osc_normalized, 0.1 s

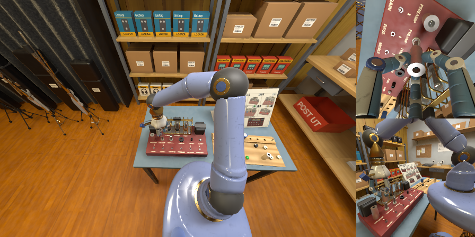R 404 258 164, -1 0 -100, 100 -9 -1, 20, tips 0 -18 146, 17 10 146, -15 9 146. Base. Head 0 52. Camera 15 151 793, 61 0 -79, 0 -100 0

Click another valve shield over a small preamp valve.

[0.002, 0.002, -0.014, 0.000, 0.000, 0.000, 0.92, 0.000, 0.000, 0.000, 0.000, 0.000, 0.000, 0.000, 0.000, 0.000, 0.000, 0.000, 0.000, 0.000, 0.000]
